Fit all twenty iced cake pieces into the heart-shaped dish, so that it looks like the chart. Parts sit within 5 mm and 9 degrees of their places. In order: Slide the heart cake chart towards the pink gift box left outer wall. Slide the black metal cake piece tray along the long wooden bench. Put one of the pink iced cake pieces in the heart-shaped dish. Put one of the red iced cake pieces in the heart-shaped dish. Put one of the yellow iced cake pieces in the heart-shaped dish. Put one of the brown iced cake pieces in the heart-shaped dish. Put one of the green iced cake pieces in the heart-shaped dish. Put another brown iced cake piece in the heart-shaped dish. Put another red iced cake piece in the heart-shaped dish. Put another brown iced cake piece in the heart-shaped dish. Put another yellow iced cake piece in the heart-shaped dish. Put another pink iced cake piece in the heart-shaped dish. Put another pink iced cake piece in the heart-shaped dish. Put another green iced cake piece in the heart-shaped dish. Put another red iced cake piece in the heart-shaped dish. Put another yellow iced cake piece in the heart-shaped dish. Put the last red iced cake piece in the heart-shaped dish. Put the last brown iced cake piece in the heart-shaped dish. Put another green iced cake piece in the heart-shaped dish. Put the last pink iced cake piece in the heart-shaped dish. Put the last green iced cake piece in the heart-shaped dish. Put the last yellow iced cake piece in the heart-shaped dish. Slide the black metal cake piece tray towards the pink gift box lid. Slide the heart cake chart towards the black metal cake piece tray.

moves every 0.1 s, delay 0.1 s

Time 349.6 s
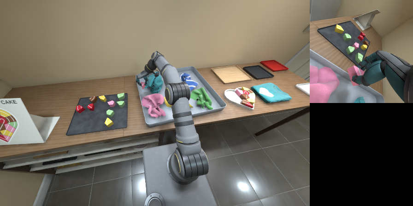C552 R476628389500600499400500494019t513521605i518551605m504555605e520578319 E490552

B490428500
B490426500
B489424500
B489423500
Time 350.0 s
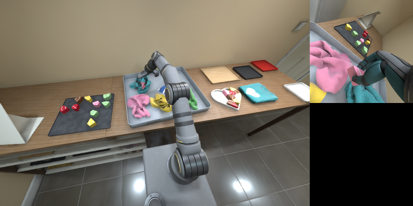C552 R476628389500600499400500494019t513521605i518551605m504555605e520578319 E490552

B489422500
B489421500
B489420500
B488420500
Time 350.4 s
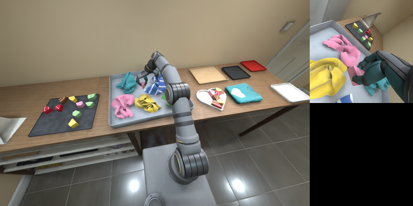C552 R476628389500600499400500494019t513521605i518551605m504555605e520578319 E490552

B488419500
B488419500
B489420500
B489421500
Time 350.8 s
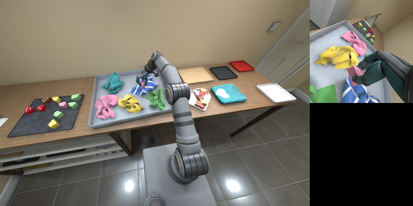C552 R476628389500600499400500494019t513521605i518551605m504555605e520578319 E490552

B489421500
B489422500
B489423500
B489425500
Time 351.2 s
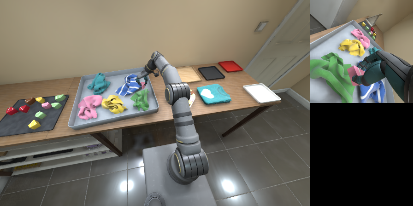C552 R476628389500600499400500494019t513521605i518551605m504555605e520578319 E490552

B489426500
B490428500
B490430500
B491432500
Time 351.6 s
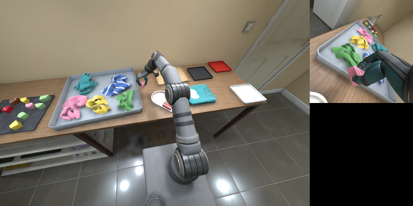C552 R476628389500600499400500494019t513521605i518551605m504555605e520578319 E490552

B491435500
B491437500
B491440500
B492443500
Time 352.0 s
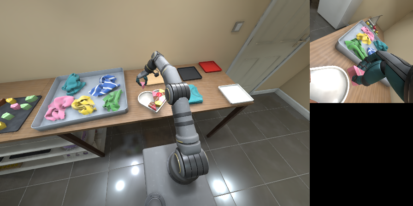C552 R476628389500600499400500494019t513521605i518551605m504555605e520578319 E490552

B492447500
B493450500
B493453500
B494456500
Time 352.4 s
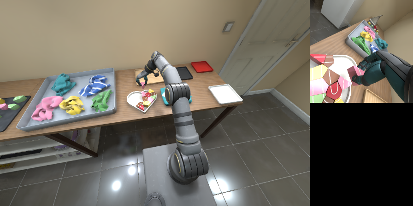C552 R476628389500600499400500494019t513521605i518551605m504555605e520578319 E490552

B494460500
B495464500
B496468500
B496472500
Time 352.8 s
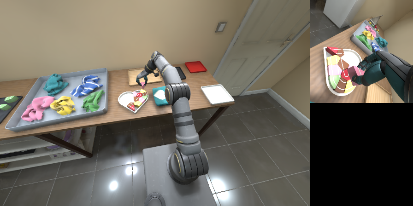C552 R476628389500600499400500494019t513521605i518551605m504555605e520578319 E490552

B496476500
B497481500
B498485500
B499489500
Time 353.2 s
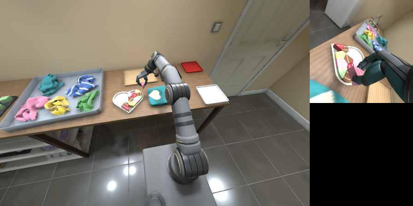C552 R476628389500600499400500494019t513521605i518551605m504555605e520578319 E490552

B499493500
hold
hold
hold
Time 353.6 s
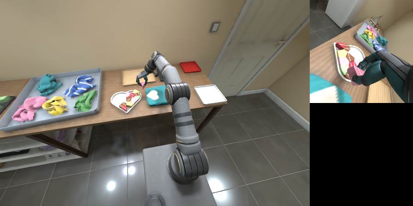C552 R476628389500600499400500494019t513521605i518551605m504555605e520578319 E490552

hold
hold
R497500497
R493501492500501500500
R485502483500503500500
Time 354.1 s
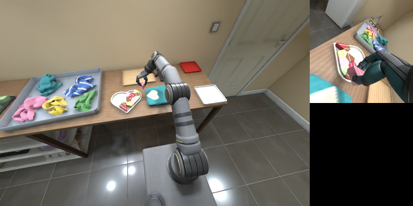C552 R475628389500600499400500494019t513521605i518551605m504555605e520578319 E490552

R477503475500504500500
R469503466500505500500
R463504460500506500500
R460504456500507500500
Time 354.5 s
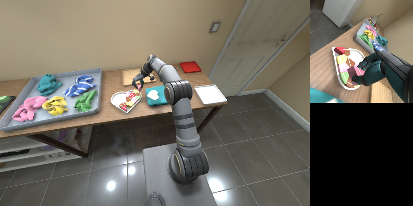C552 R468629382500600499400500498019t513521605i518551605m504555605e519571314 E490552

R459505453500507500500
R459507453500507500500
R461512454501507500500
R467524462501506501500
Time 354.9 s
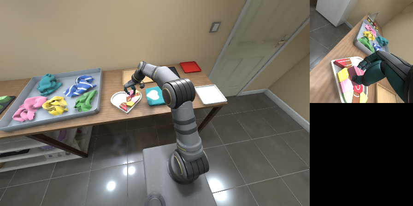C552 R455631368500600499400500506019t513521605i518551605m504555605e516562305 E490552

R476537471501505501500
R486545482501503502500
R495546491
R499538496
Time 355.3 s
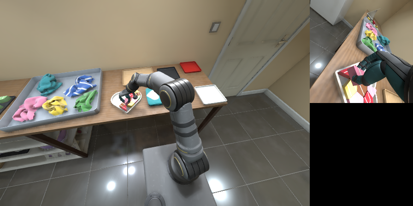C552 R447642359499600500401499511019t513521605i518551605m504555605e514560301 E490552

R501528498500500501500
R501516499
hold
R501503500500500501500
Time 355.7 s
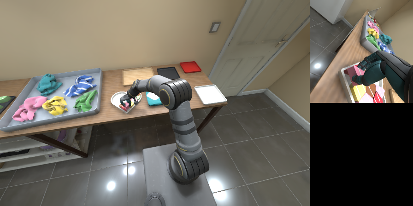C552 R447651358498600501401498511019t513521605i518551605m504555605e514563304 E490552

hold
R501500501
hold
hold
hold
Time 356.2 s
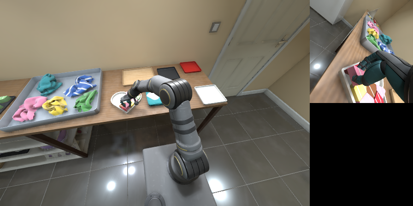C552 R447651359497600501401497511019t513521605i518551605m504555605e514564305 E490552

R501501500501499500500
R501502500501498500500
R501504500
R501505500500498500500
R501506500
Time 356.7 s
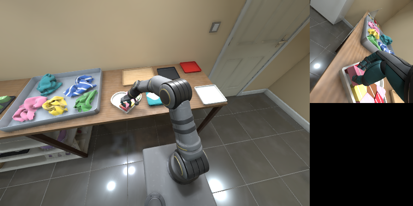C552 R447652359497600501400497509019t513521605i518551605m504555605e514564305 E490552

R501506500
R500506500
R500506501
R500506501
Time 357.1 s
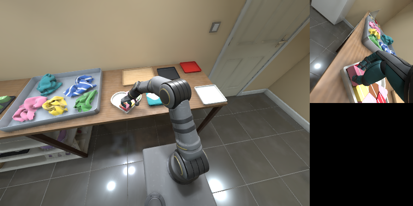C552 R447654359497600501400497508019t513521605i518551605m504555605e514565306 E490552

R499505502
R499503503
R498501503
hold
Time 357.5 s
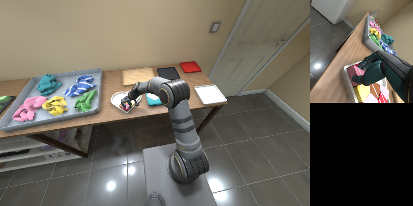C552 R447656359497600501400497508019t513521605i518551605m504555605e513566307 E490552

hold
hold
hold
R501499500501500500500
R501500500502501500500
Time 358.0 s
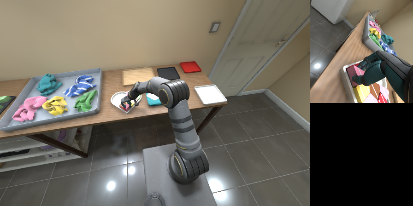C552 R446656360497600501400497508019t513521605i518551605m504555605e513566308 E490552

R501500500502502500500
hold
R501501501
hold
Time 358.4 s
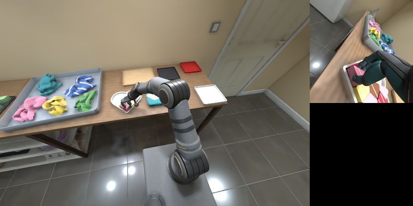C552 R446656360497600503401497510019t513521605i518551605m504555605e513566307 E490552

R501502501
R500502500
hold
hold
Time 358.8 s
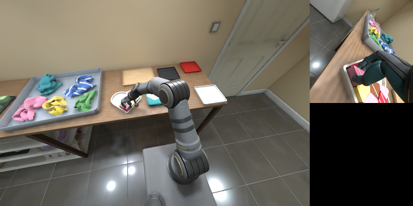C552 R446656360497600503401497510019t513521605i518551605m504555605e513566308 E490552

hold
hold
R501499501t500503499i500498499m500498499
Rt501500500i500499500m500499500
Rt500499500i500501500m500501500
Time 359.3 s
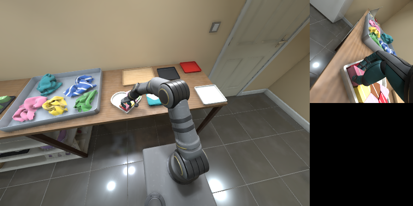C552 R446657360497600503401497510020t513521605i518551605m504555605e513566308 E490552

Rt500499500i500502500m500502500
Rt500498500i500503500m500503500
Rt500497500i500503500m500503500
Rt499499500i500507500m500503500
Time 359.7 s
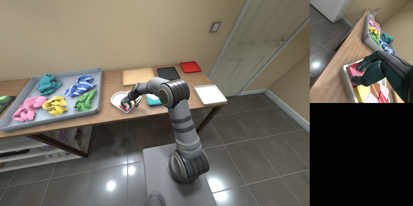C552 R446657360497600503401497510024t514519605i518553605m504558606e513566308 E490552

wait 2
Rt500501500
hold
Ri499500500
hold
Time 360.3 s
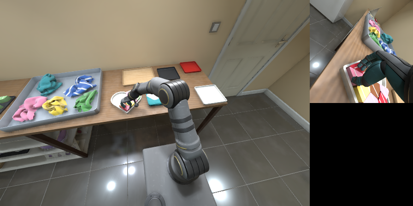C552 R446657360497600503401497510029t513519605i518560605m504560606e513566308 E490552

hold
R501494500
R501487500
R501474501500502500500
R502464503500505500500t500499500i500501500m500501500
R503461507499511500500
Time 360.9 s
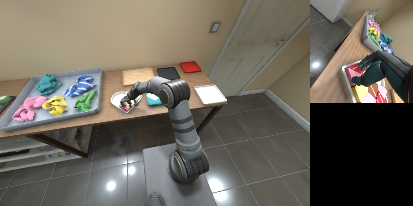C552 R446654360497600503401497510028t513519605i517560605m504560606e513565306 E490552

R505465511499517500500t500498500i500502500m500502500
R506471513498521500500
R506475514498523500500t500498500i500502500
R506476514498524500500m500501500
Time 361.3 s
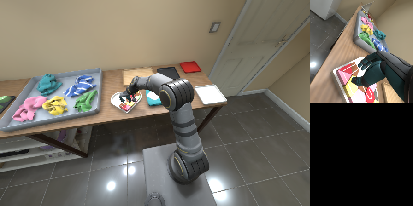C552 R447643362498600503403497525032t513517605i517561605m504562606e514560301 E490552

R506476515499525499500t500498500i500502500m500501500
R507476515499525499500t500498500m500502500
R507477515499525499500
R507478515499525500500t500498500i500502500m500502500
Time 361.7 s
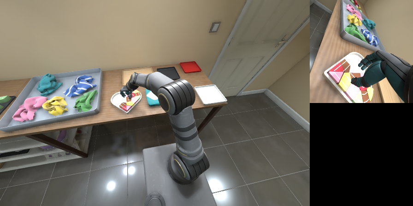C552 R449636367499600501413499549035t513516605i517563605m504563606e512557296 E490552

R506481515499525500500
R507485515499525500500t500498500i500502500m500502500
R507490515499525500500t500498500
R507494515500525500500t500498500i500502500m500502500
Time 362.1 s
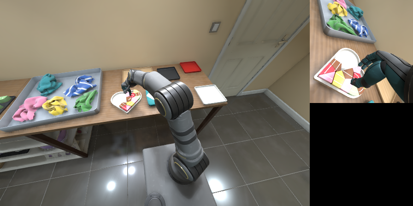C552 R451630371500600500428500570039t513514605i517565605m504565606e509556292 E490552

R507497515500525500500t500498500
R507498515500524499500t500498500i500502500m500502500
R507499515500524500500t500498500i500502500e477509492
R506499515500525500500t500498500i500502500m500502500e475510493
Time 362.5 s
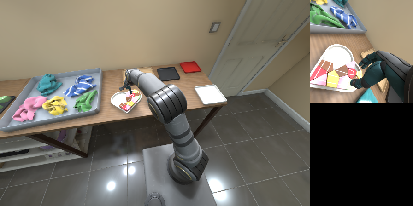C552 R453628376499600499449501586043t512512605i518567605m504567606e504557289 E490552

R506500515501525500500t500498500i500502500
R506499514501523500500t500498500i500502500m500502500
R506499512501520499500
R505499509501516500500
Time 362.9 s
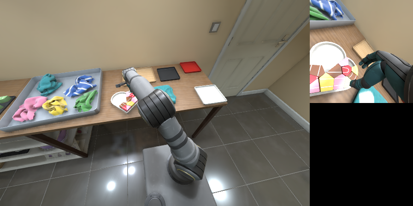C552 R455629380499600499473501596047t512509605i518570605m504569606e497560288 E490552

R504500507500511500500
R503500504500507500500
hold
R501499501
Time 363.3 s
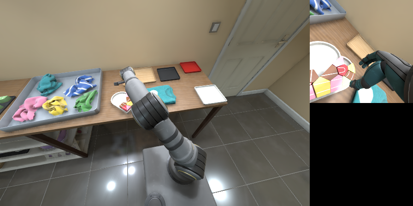C552 R456629382499600500487500599049t512509605i518570605m503570606e493563287 E490552

hold
hold
hold
B500501500
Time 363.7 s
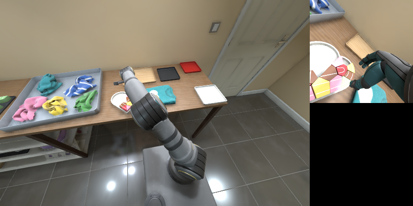C552 R456628383500600500488500599049t512509605i518570605m503570606e493563287 E490552

B500504500
B501509500
B502514500
B502519500
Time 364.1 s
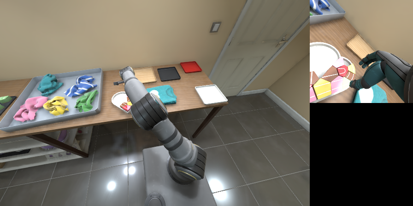C552 R456628383499600500488500599049t512509605i518570605m503570606e493563287 E490552

B502523500
B503528500
B504533500
R500500501 B504537500
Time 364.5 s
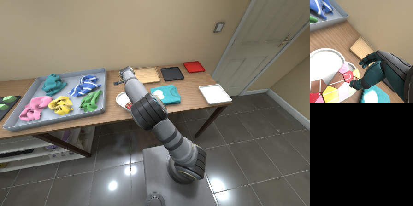C552 R456628383499600500488500599049t512509605i518570605m503570606e494563288 E490552

B504541500
B504546500
B505550500
B506554500
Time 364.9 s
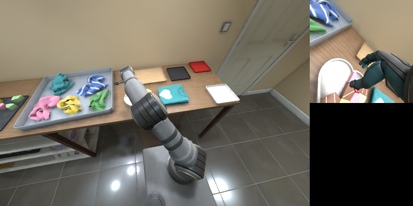C552 R456628383499600500488500599049t512509605i518570605m503570606e495563288 E490552

B506557500
B506560500
B507563500
B507567500
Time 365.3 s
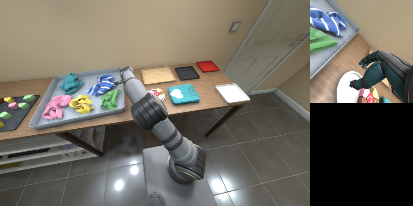C552 R456628383500600500488500599049t512509605i518570605m503570606e496563288 E490552

B507570500
B507572500
B508573500
B508575500
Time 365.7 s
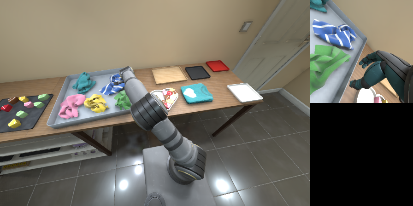C552 R456628383500600500488500599049t512509605i518570605m503570606e497563288 E490552

B508577500
B508578500
B508579500
B508580500
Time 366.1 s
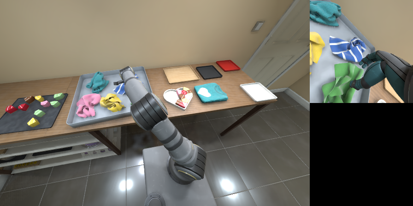C552 R456628383500600500488500599049t512509605i518570605m503570606e497563288 E490552

B509580500
B509580500
B508580500
B508580500
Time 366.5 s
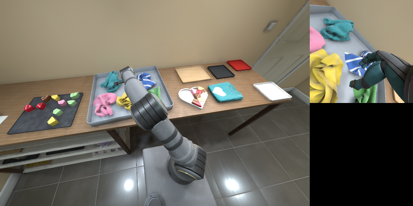C552 R456628383500600500488500599049t512509605i518570605m503570606e497563288 E490552

B508579500
B508577500
B508575500
B508574500
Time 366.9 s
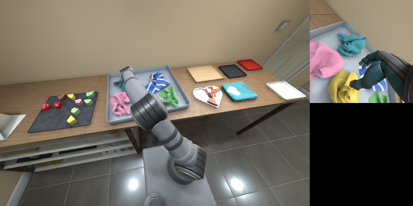C552 R456628383500600500488500599049t512509605i518570605m503570606e497563288 E490552

B508572500
B507570500
B507567500
B506564500
